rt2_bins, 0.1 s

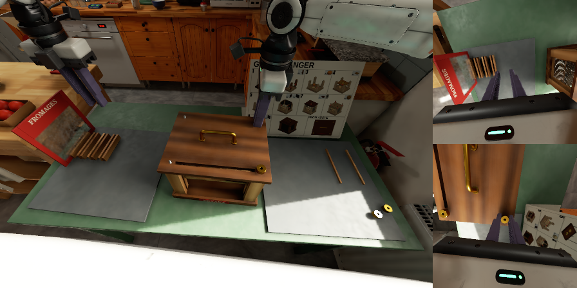R 506 -82 210, 0 0 -100, 100 -6 0, 21. L 506 411 239, 0 0 -100, -1 -100 0, 27. Base. Head 6 53. Camera 144 8 550, 60 6 -80, 10 -99 0

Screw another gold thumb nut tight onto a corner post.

0 128 128 128 128 128 128 190 128 128 128 128 128 128 201 128 128 128 128 128
